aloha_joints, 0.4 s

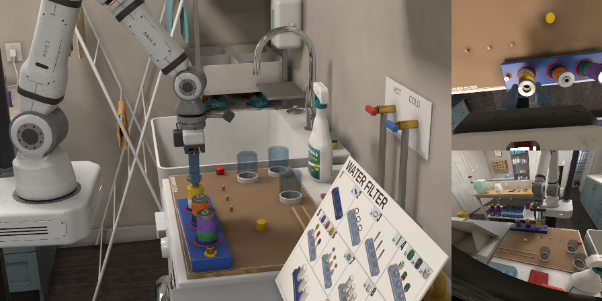R joints 9 12 131 0 37 -13, 427 -57 132, 0 0 -100, 8 -100 0, 36. Torso joints 525. Base. Camera 450 -1549 708, 3 94 -33, 100 -5 -3
[0.152, 0.206, 2.293, -0.004, 0.643, -0.232, 0.33, 0.525, 0.000, 0.000, 0.000]

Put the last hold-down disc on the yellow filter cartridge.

[0.155, 0.216, 2.293, -0.004, 0.632, -0.234, 0.00, 0.525, 0.000, 0.000, 0.000]
